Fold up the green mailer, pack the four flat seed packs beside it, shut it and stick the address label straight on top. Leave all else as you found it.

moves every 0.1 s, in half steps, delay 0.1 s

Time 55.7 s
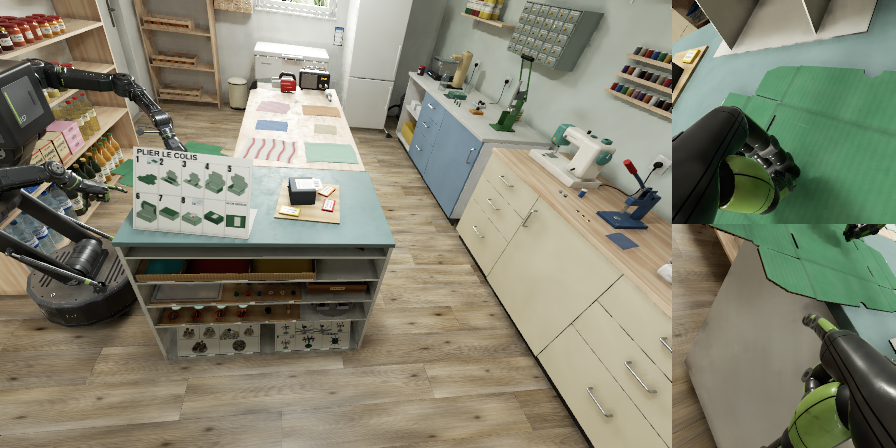C538 R280716518499600500573501568089t515488623i526643597m506540564r490538559l479537554e249638432 L337699575501600501426500567000t514454622i521449626m505451625r487449621l473447609e264633639

R519504523500498497500 L498510501
R519502526 L496514501
R518500524 L496512501
R518498521 L497510503
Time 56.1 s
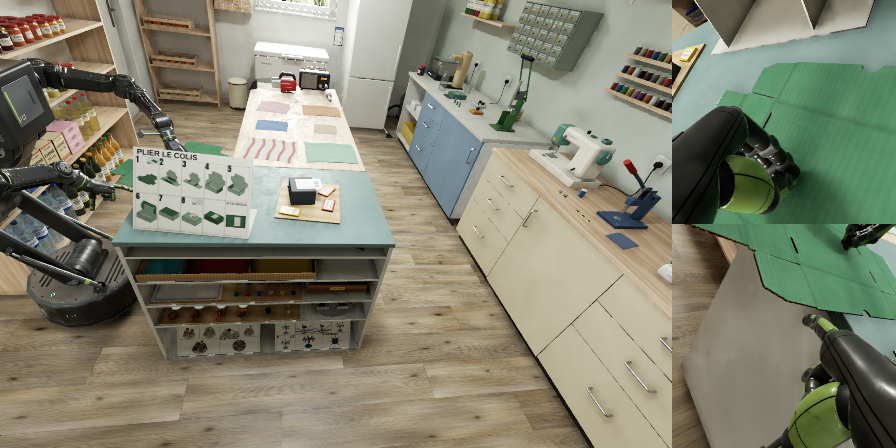C538 R284717523500600500573500569089t515488623i526643597m506540564r490538559l479537554e255640436 L337702575501600501426500567000t514454622i521449626m505451625r487449621l473447609e264635639

R518498521 L498508501
R515496521i501501499 L498510501
R511496517i501503497 L496512501
R508496509i502505494
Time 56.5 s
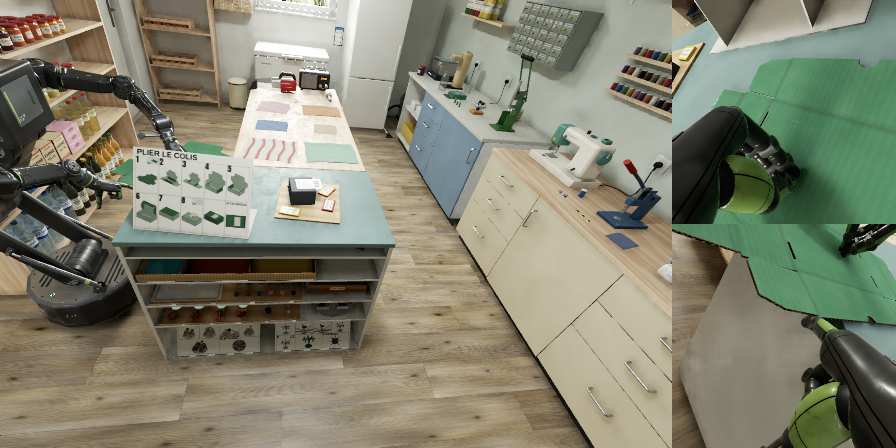C538 R288717526500600500573500569088t515488623i526642599m506540564r490538559l479537554e258642439 L337703575501600500426501567000t514454622i521450625m505451625r487449621l473447609e264636638

Ri502505494
Ri501504495
Ri500504495
Ri499504495
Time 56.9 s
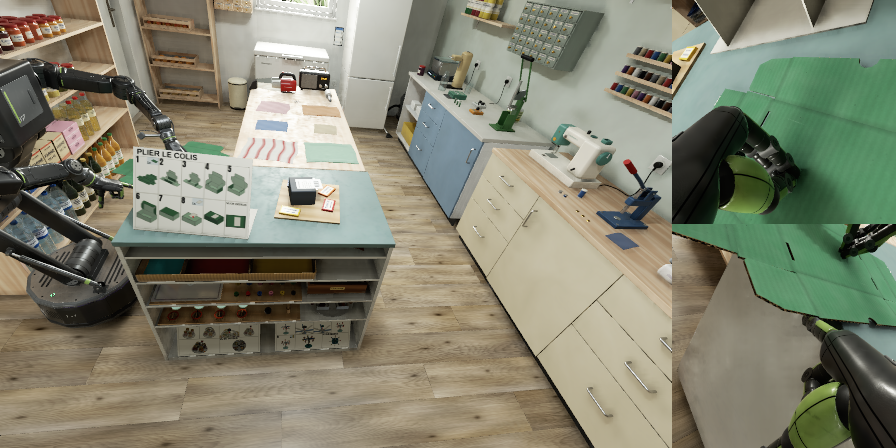C538 R288717527500600500573500568090t515488623i528645596m506540564r490538559l479537554e259642439 L337703575501600500426501567000t514454622i521450625m505451625r487449621l473447609e264636638

Ri498504495
R501494504i498504495
R501488504i499504495
R503482503500500500500i500503495
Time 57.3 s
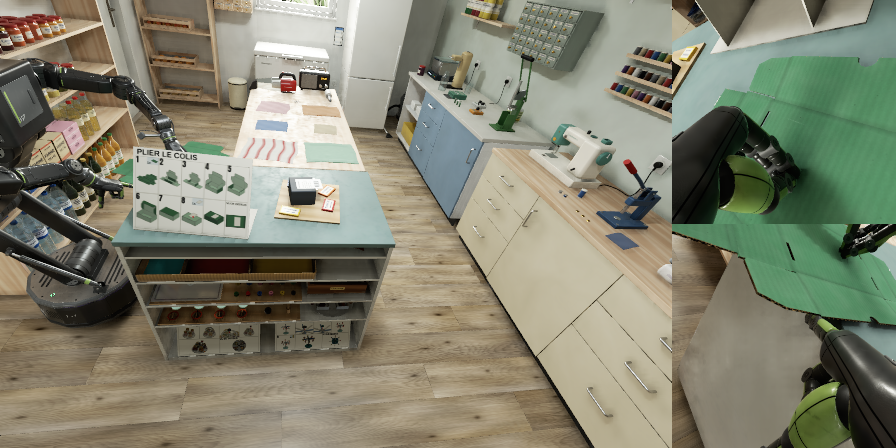C538 R288717527500600500573500568091t515488623i526647593m506540564r490538559l479537554e259642439 L337703575501600500426501567000t514454622i521450625m505451625r487449621l473447609e264636638

R503474503498498501500i502503495
R505466503498498501500i503501498
R505464503498498501500i504498502
R503462503497496503500i503496505
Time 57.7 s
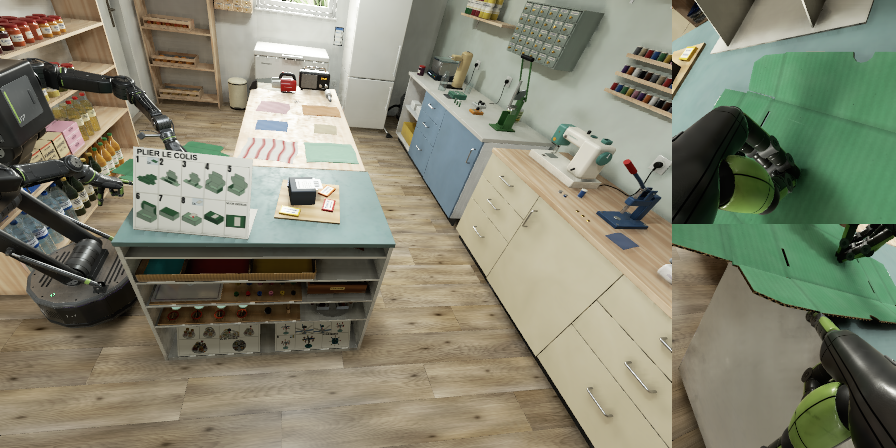C538 R289713527498600498572503569091t515488623i527646593m506540564r490538559l479537554e260639439 L337703575501600500426501567000t514454622i521450625m505451625r487449621l473447609e264636638

R501462504495494504500i501494506
R500464506495494504500i500497504
R501464510497494505500i498502498
R503462513497496505500i498509491
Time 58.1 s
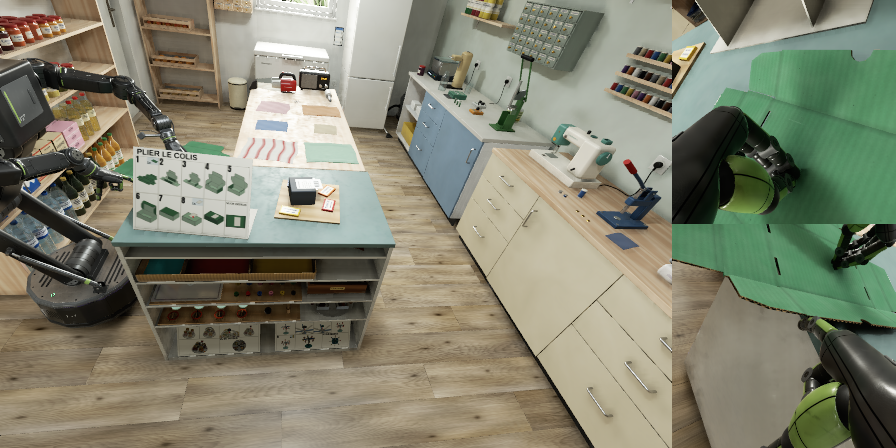C538 R290706527494600494570508571086t515488623i527637604m506540564r490538559l479537554e262634440 L337703575501600500426501567000t513454622i521451625m505451625r487449621l473447609e264636638

R505464515497496503500i498509490
R506466516497494503500i499508491e520478514
R507468520495494504500i501504495 Le502500496
R507470523495494504500i504504495
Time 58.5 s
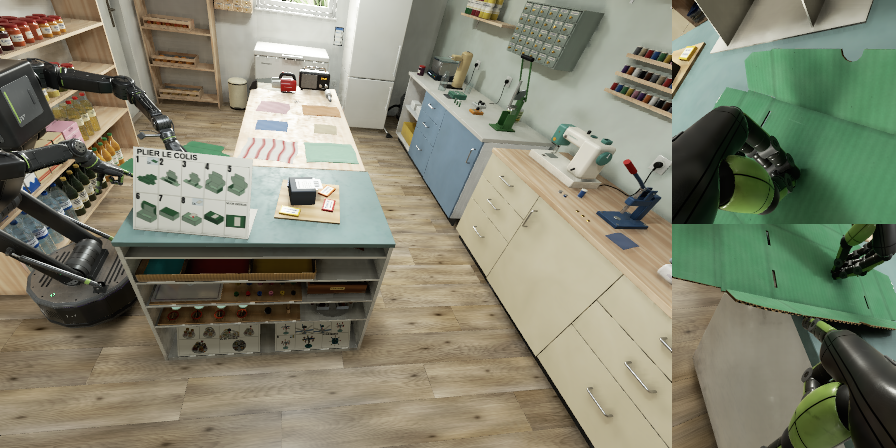C538 R290700529491599491567513573089t515488623i524642599m506540564r490538559l479537554e265631442 L337703575501600500426501567000t513454622i521451625m505451625r487449621l473447609e264636639

R506472526495494504500i506503495
R506476529495494504500i507503495
R506480532495494504500i508503495
R507484533495494504500i505506492
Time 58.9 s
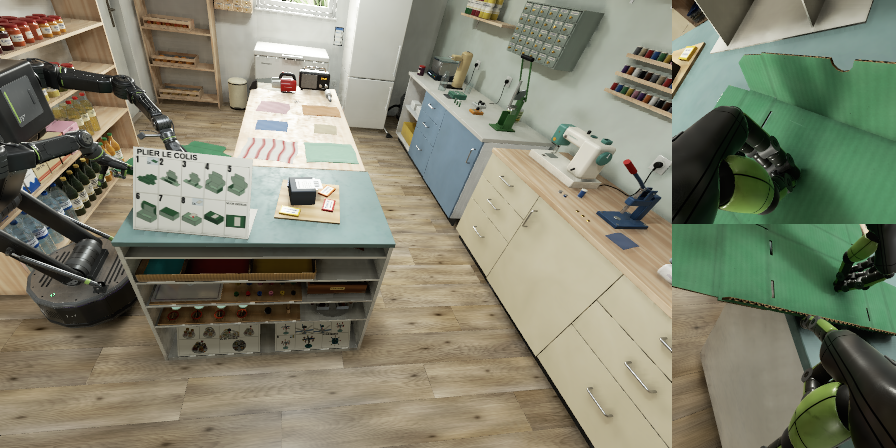C538 R292695534487598485564519575088t515488623i528640600m506540564r490538559l479537554e272628449 L337703575501600500426501567000t513454622i521451625m505451625r487449621l473447609e264635638

R505488530495494504500i504508490
R502492524495494504500i500507492
R500494516i498505495
Ri497503496
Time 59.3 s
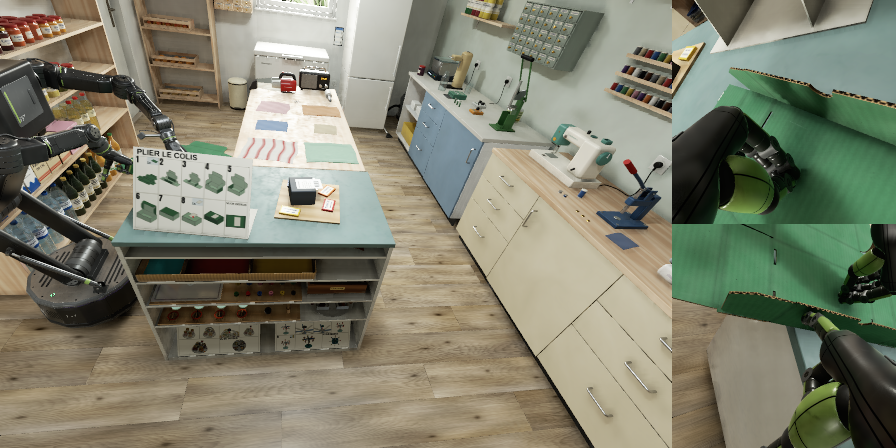C538 R293693539485597481561524576090t515488623i528644596m506540564r490538559l479537554e276627455 L337703575501600500426501567000t513454622i521451625m505451625r487449621l473447609e264635638

Ri497503496
Ri497503496
Ri499503496
Ri502503496
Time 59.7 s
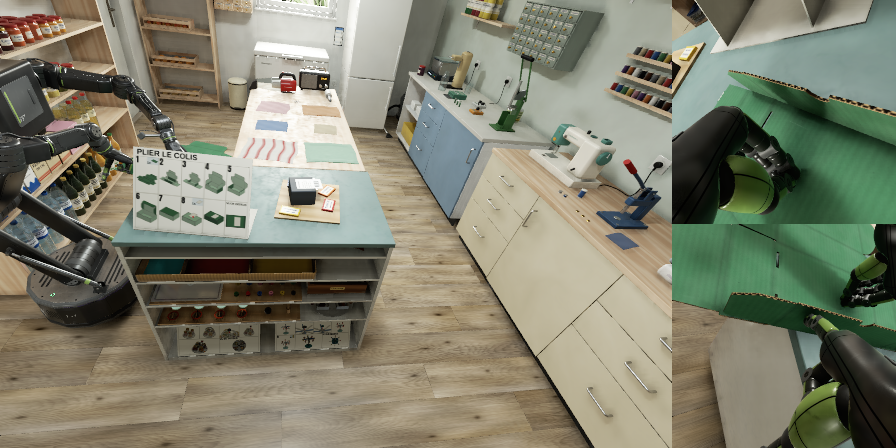C538 R293693539485597481560524576089t515488623i524644597m506540564r490538559l479537554e276627455 L337703575501600500426501567000t513454622i521451625m505451625r487449621l473447609e264635638

R505498503500502500500i505503496
R510498505500506500500i507503496
R517498504i507503496 L494512500
R524496506498500501500i504504495
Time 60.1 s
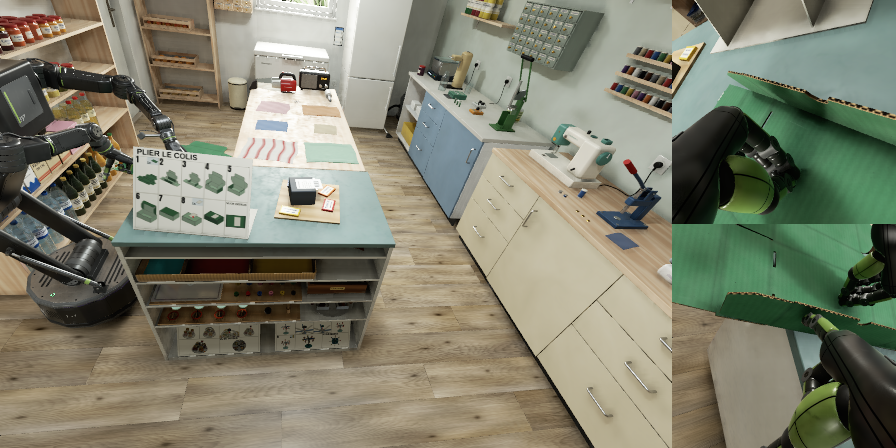C538 R294693539484597481562524575089t515488623i530643597m506540564r490538559l479537554e276627455 L337703575501600500426501567000t513454622i521451625m505451625r487449621l473447609e264635638

R526494506i499504496
R526494506i493505495
R525498510498500501500i490505494 L496514501
R520500514i490504494
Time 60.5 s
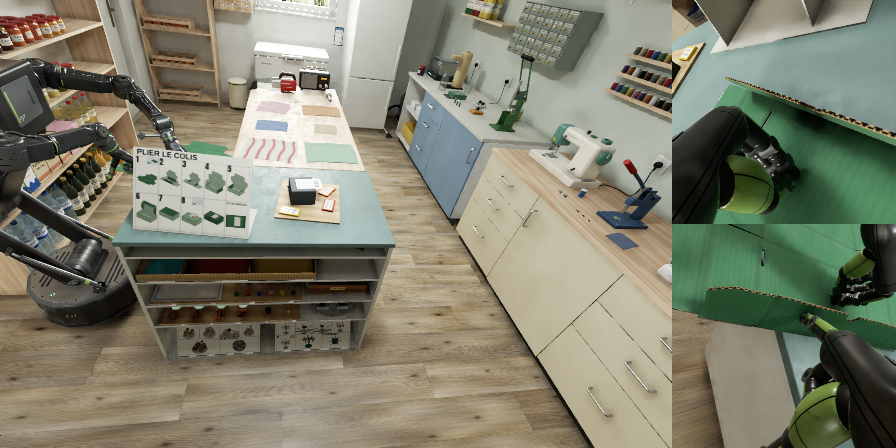C538 R299692540484597481561525575089t515488623i529643598m506540564r490538559l479537554e277626457 L337703575501600500426501567000t513454622i521451625m505451625r487449621l473447609e264635638

R514502517i493504494
R509502516i501504495
Ri510503495
R501500507
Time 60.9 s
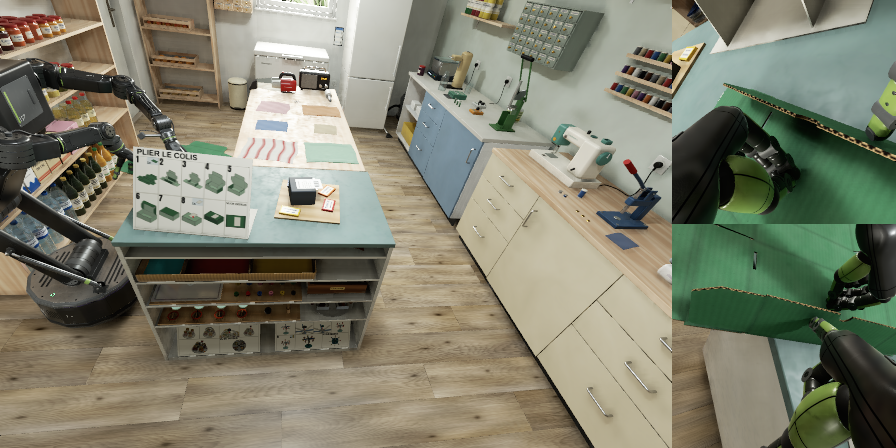C538 R303693542483596480561526574090t515488623i518645595m506540564r490538559l479537554e280626461 L338703575501600500426501567000t513454622i521451625m505451625r487449621l473447609e264635638

Ri511503495
Ri511503495
Ri511503495
R497500503500496500500i511503495
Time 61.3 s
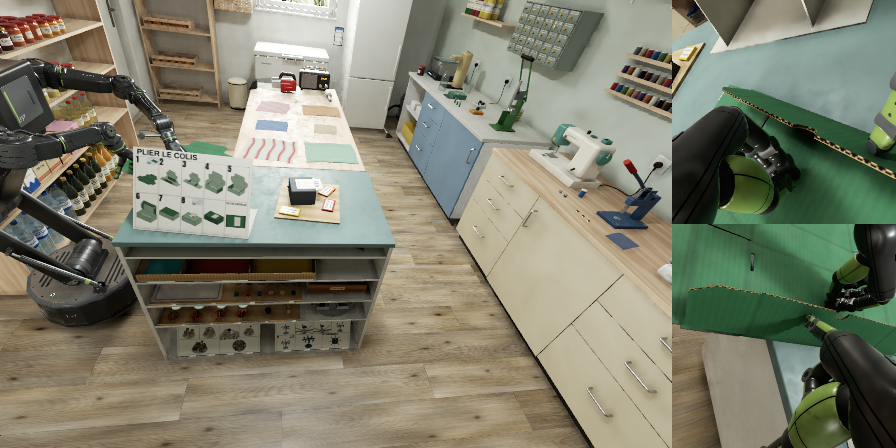C538 R303693543483597480562526574090t515488623i528645596m506540564r490538559l479537554e280626461 L338703575501600500426501567000t513454622i521451625m505451625r487449621l473447609e264635638

Ri507503495
Ri504503495
R495498504i500503495
R487498498500498500500i497504495
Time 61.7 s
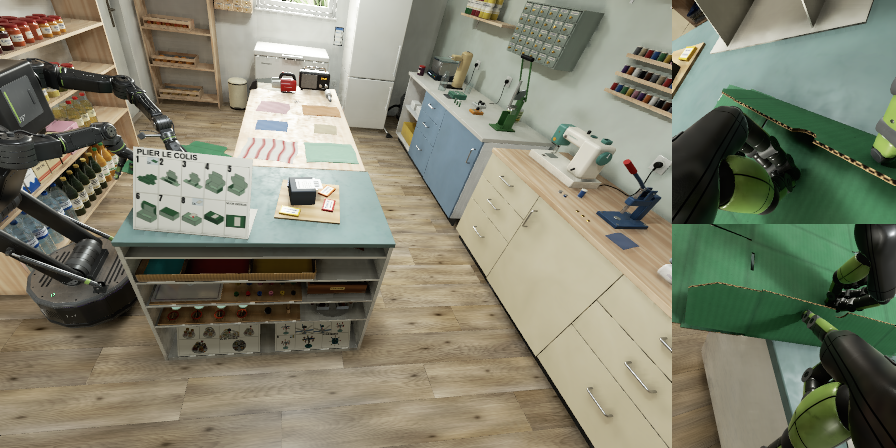C538 R303693543483597480562526574090t515488623i531646594m506540564r490538559l479537554e280626461 L338703575501600500426501567000t513454622i521451625m505451625r487449621l473447609e264635638

R480498488i494504494
R470500481500500500500i494504494
R461500476500502500500i497504494
R458502473498504501500i503503495
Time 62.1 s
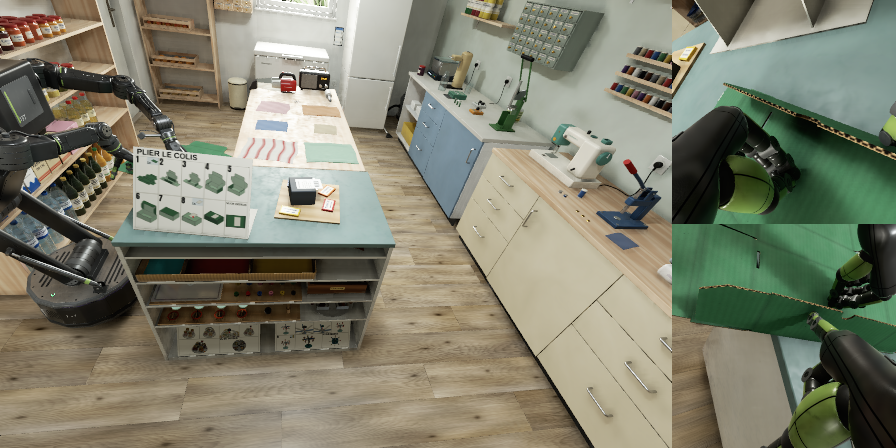C538 R299693540484597481562525574092t515488623i522648591m506540564r490538559l479537554e278626458 L338703575501600500426501567000t513454622i521451625m505451625r487449621l473447609e264635638

R458502473i510502497
R455502478498502501500i510498503
R450502485500504500500i510493509
R447504490i507491512
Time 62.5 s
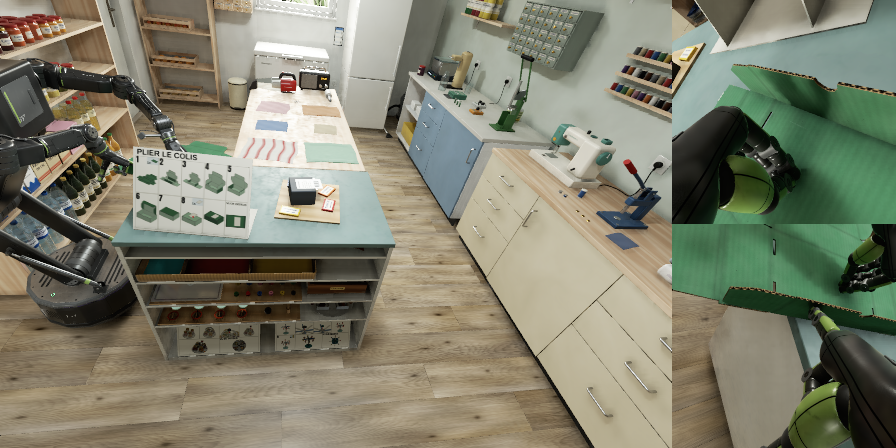C538 R290693534483597481564526572093t515488623i529650588m506540564r490538559l479537554e273627451 L338703575501600500426501567000t513454622i521451625m505451625r487449621l473447609e264635638

R446508496500504500500i502491511
R447508503i495497504
R450506509i493502498e506504508
R458506509i495505495
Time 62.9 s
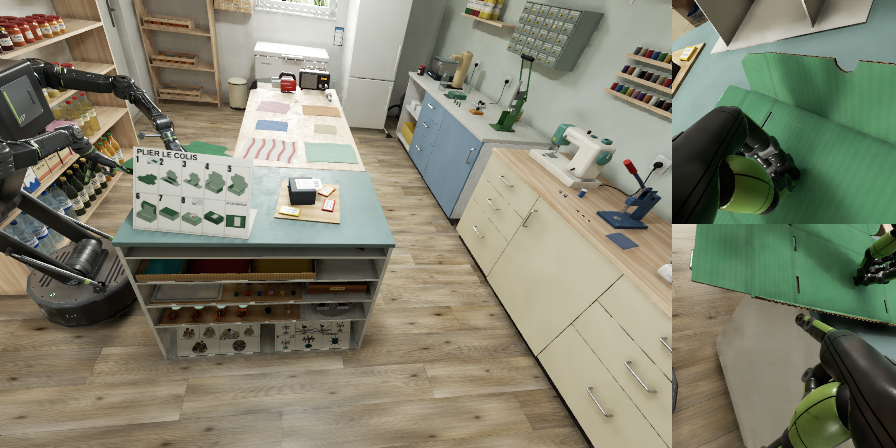C538 R277695533483597482566525571087t515488623i531640602m506540564r490538559l479537554e272629450 L338703575501600500426501567000t513454622i521451625m505451625r487449621l473447609e264635638

R469504510i497504495
R482502507i499504495
R493500504i500504495
hold
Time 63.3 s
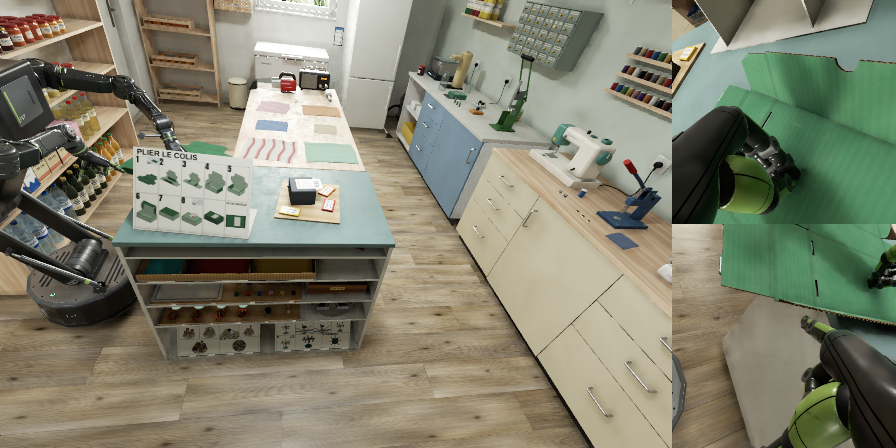C538 R272696535482597481566525571089t515488623i527642599m506540564r490538559l479537554e273630451 L338703575501600500426501567000t513454622i521451625m505451625r487449621l473447609e264635638

hold
R509500498 L494510502
R520502496 L495506504
R532502494 L497500508
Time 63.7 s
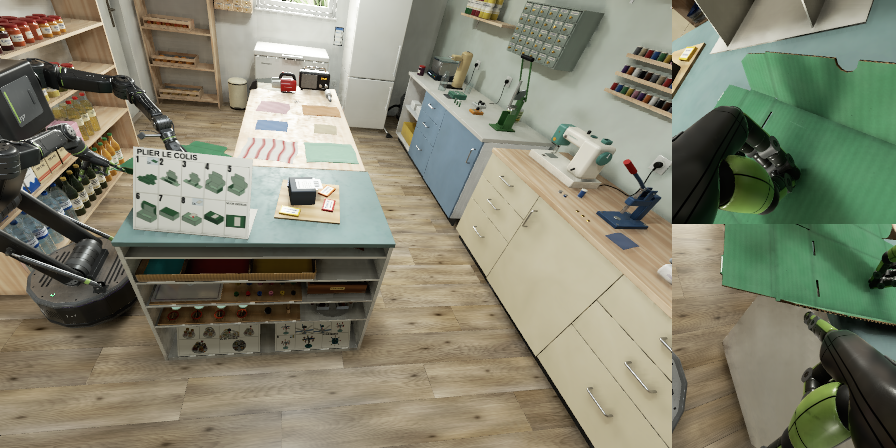C538 R273696535482597481566526571091t515488623i527646594m506540564r490538559l479537554e273630451 L337703575501600500426501567000t513454622i521451625m505451625r487449621l473447609e264635638

R540500492 L499498514500502500500
R543500492 L500498518500508500500
R542500493500498500500 L498496520500514500500
R540498495500496500500 L501496520500516500500
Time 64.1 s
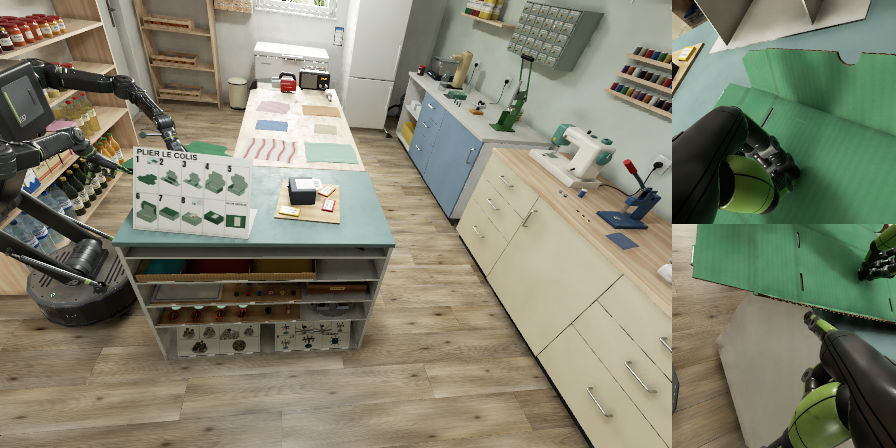C538 R282697533482597481566526571091t515488623i527646594m506540564r490538559l479537554e272629449 L338703577501600500429500570000t514454622i521450625m505451625r487449621l473447609e263636640

R542494493499496498500 L503498521500516500500
R544494494 L501498520500518500500
R543494495500496500500 L501498517500516500500
R543492498500494500500 L499502514500510500500
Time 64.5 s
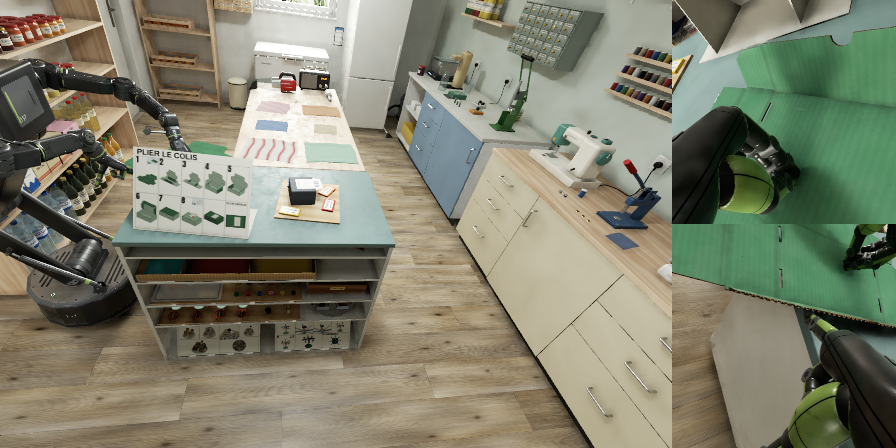C538 R292697531483597480564526572091t515488623i527646594m506540564r490538559l479537554e272627449 L339703582501600500438500579000t514454622i521450625m505451625r487449621l473447609e262639640

R541490499 L498506510
R533490501502496499500i500502497 L498510510500502500500
R523492502i500504495 L498514510
R513494502 L497516508
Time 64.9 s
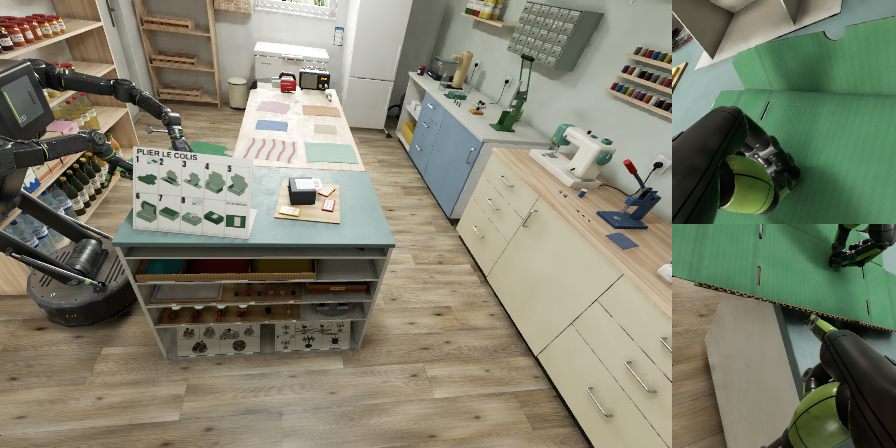C538 R300695531483597480561526575090t515488623i527646595m506540564r490538559l479537554e273627450 L339703583501600499441501581000t514454622i521450625m505451625r487449621l473447609e262640640

R505498503i500503495
hold
Ri500499501
Ri500494507
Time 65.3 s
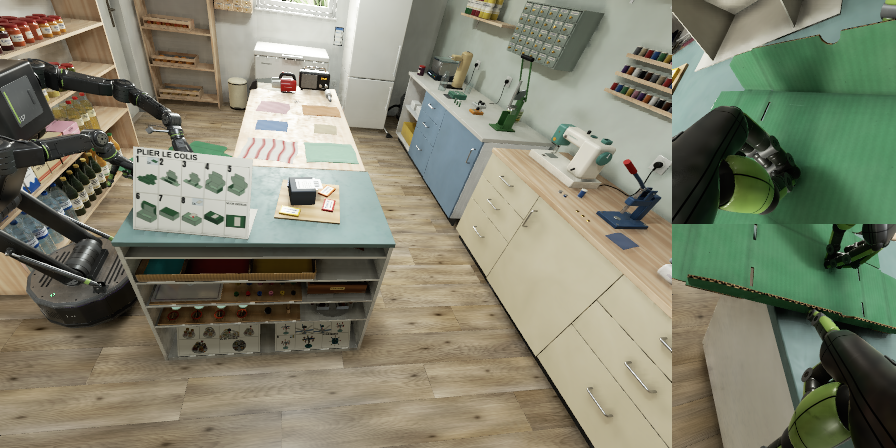C538 R302695531483597480561526575092t515488623i527648591m506540564r490538559l479537554e273627451 L339703583501600499441502581000t514454622i521450625m505451625r487449621l473447609e262640640

Ri499490511
Ri500492509
Ri500499502
Ri500503497
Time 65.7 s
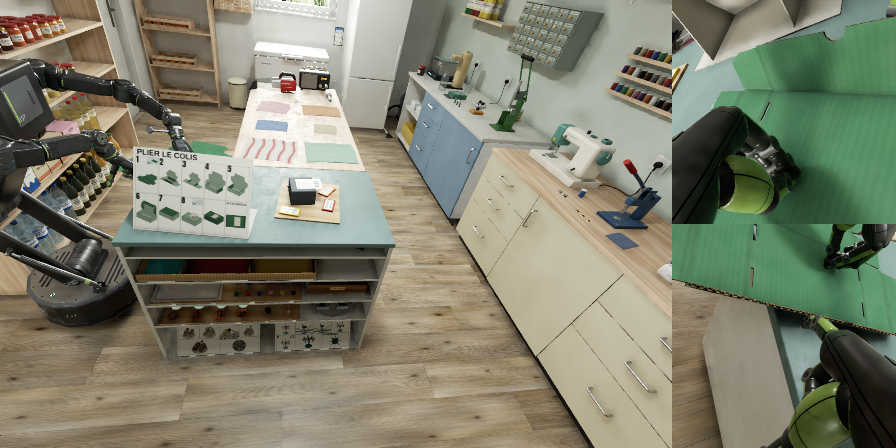C538 R302695531484597480561525575087t515488623i526639602m506540564r490538559l479537554e273627451 L339703583501600499441502581000t514454622i521450625m505451625r487449621l473447609e262640640

Ri500504496
Ri500506493
Ri501506492
R498498504i501506492
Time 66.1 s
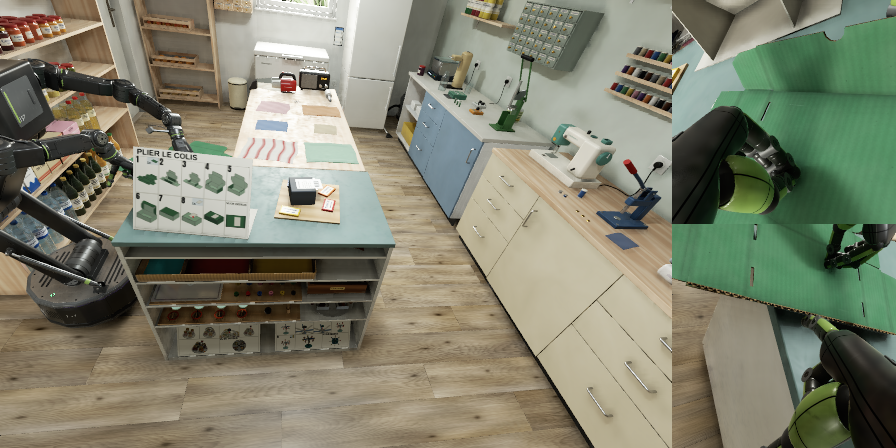C538 R301695531483597480561526575090t515488623i526644596m506540564r490538559l479537554e273627451 L339703583501600499441502581000t514454622i521450625m505451625r487449621l473447609e262640640

Ri501504495
R500496506i500500501
R501492510i500496506
R503490516i500492510
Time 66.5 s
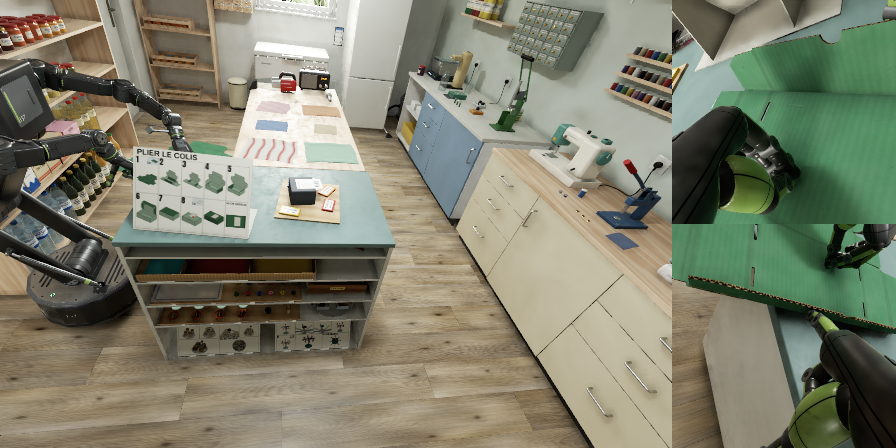C538 R301695531483597480561526575091t515488623i527646593m506540564r490538559l479537554e274627451 L339703583501600499441502581000t514454622i521450625m505451625r487449621l473447609e262640640

R504488523i501496505
R505488527i502503497
R503490531498498501500i502504495e520490530
R505492533i502504495
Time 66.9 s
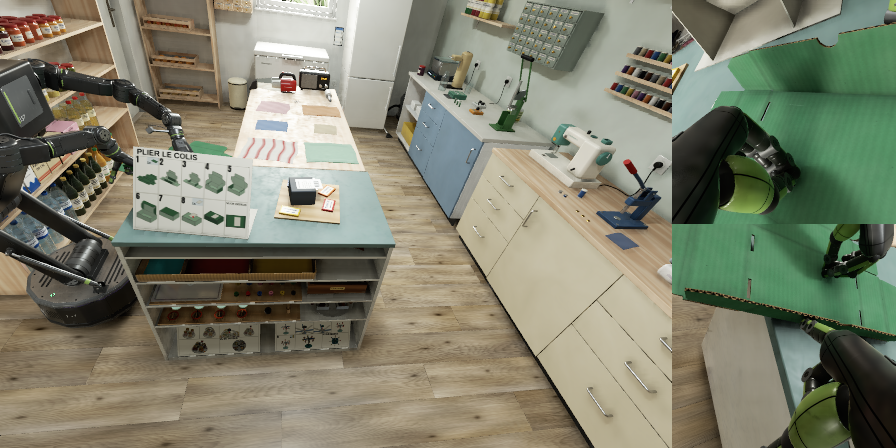C538 R303693536483597480561526575088t515488623i526640601m506540564r490538559l479537554e277625456 L339703583501600499441502581000t514454622i521450625m505451625r487449621l473447609e262640640

R505494533497500500500i503504495
R505496533497500503500i504504495
R504498536497498503500
R506502537497498503500i504504495
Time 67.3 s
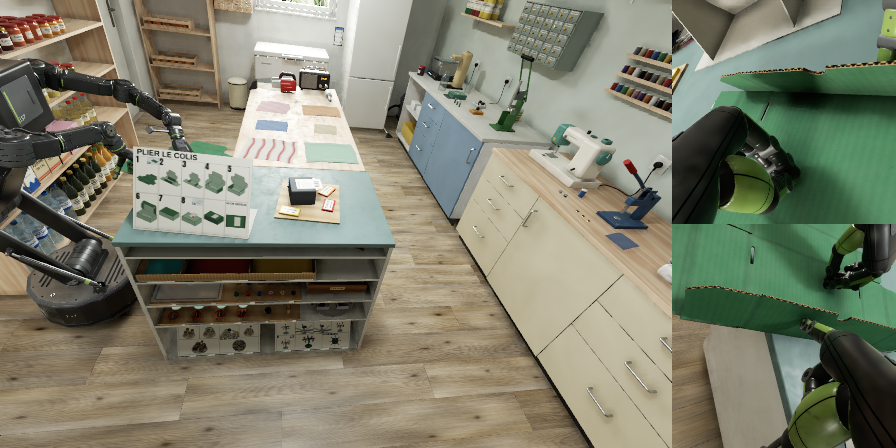C538 R304692542481596478561529574088t515488623i526640601m506540564r490538559l479537554e281625463 L339703583501600499441502581000t514454622i521450625m505451625r487449621l473447609e262640640

R506508535495500504500
R505512530495500504500i504504495
R504512523495498504500
R501510517i502504495
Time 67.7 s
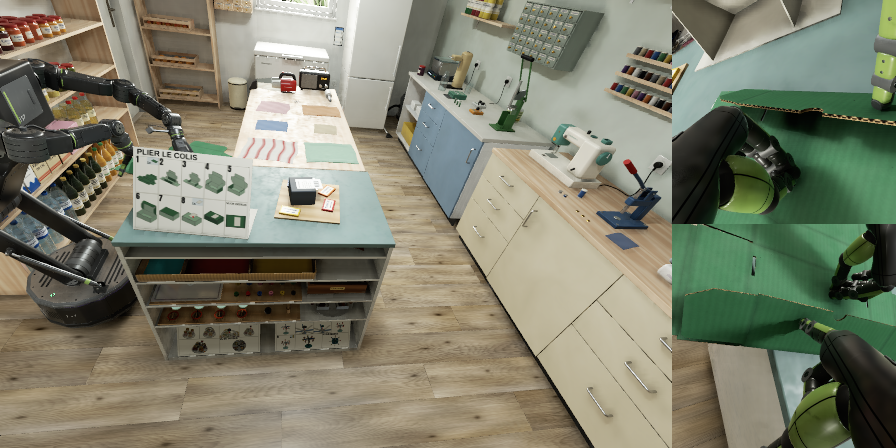C538 R305694548479595475560533573087t515488623i527640602m506540564r490538559l479537554e284625469 L339703583501600499441502581000t513454622i521450625m505451625r487449621l473447609e262640640

Ri502504495
R499510508i502504495
Ri503504495
Ri503504495
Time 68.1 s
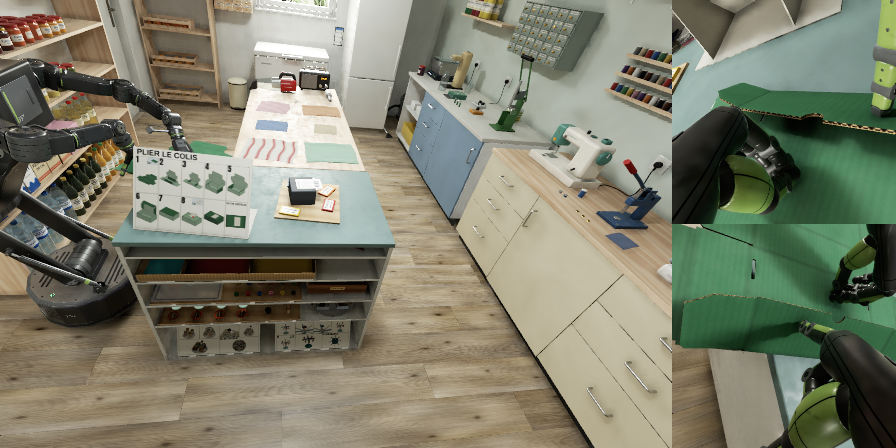C538 R305694549480595476560532573086t515488623i525637604m506540564r490538559l479537554e284626470 L339703583501600499441501581000t513454622i521450625m505450625r487449621l473447609e262640640

R498506501i504504495
R497500490496498501500
R492494478499498498500i505504496
R483492467503500497500i504504495 L497516505503500500500
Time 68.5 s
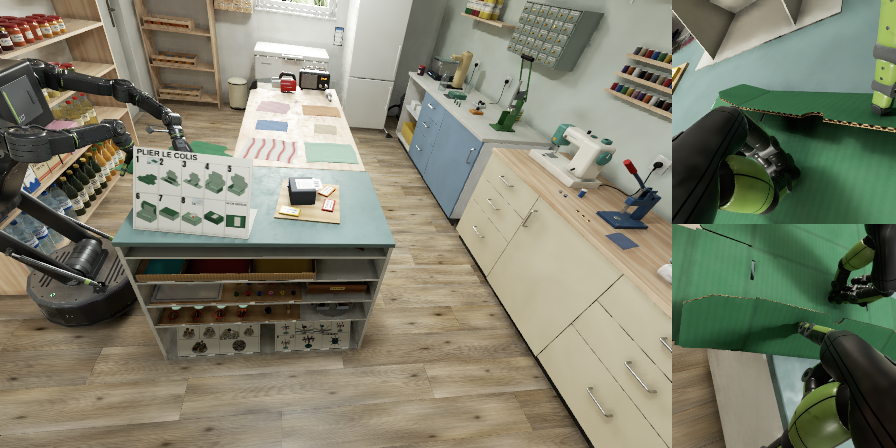C538 R305693548481595476560531574086t515488623i527638604m506540564r490538559l479537554e283626467 L339703583501600499441502581000t513454622i521450625m505450625r487449621l473447609e262640640

R470490462505500496500i503504495
R462496462503502497500i501504495
R458500463i499504495
R456504467500502500500i496505495
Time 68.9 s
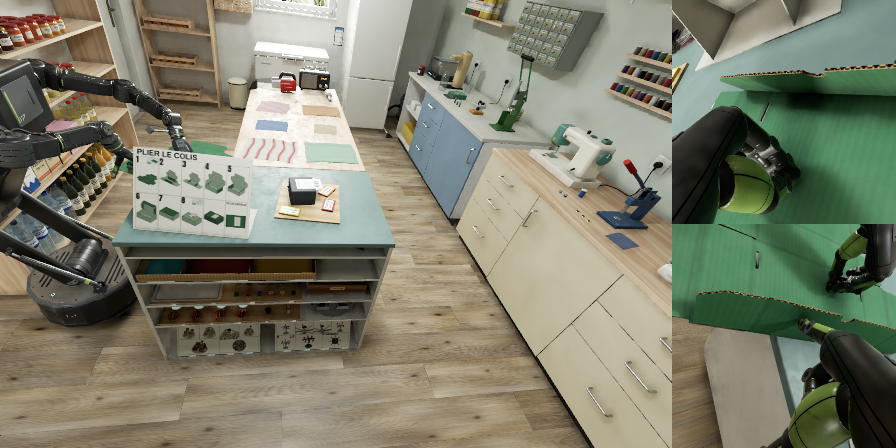C538 R300692541483597480562526574087t515488623i529640602m506540564r490538559l479537554e279625459 L339703583501600499441501581000t513454622i521450625m505450625r487449621l473447609e262640640

R454504471500504500500i496504495
R452506478500504500500i499504495
R449506486500504500500i501501498
R445508497498504501500i502499500
